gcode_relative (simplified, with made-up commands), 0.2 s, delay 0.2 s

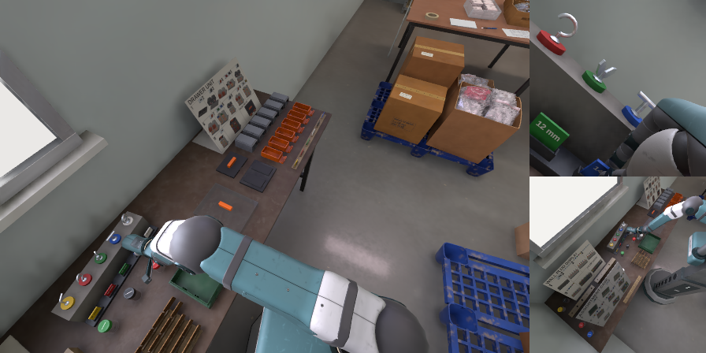R 187 706 53, 7 37 -93, 19 91 38, 0, tips 15 38 125, 17 51 126, 7 44 67. Base. Camera 11 189 910, 56 12 -82, 21 -98 0

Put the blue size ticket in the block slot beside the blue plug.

G91 G1 X0.3 Y1.5 Z-1.2
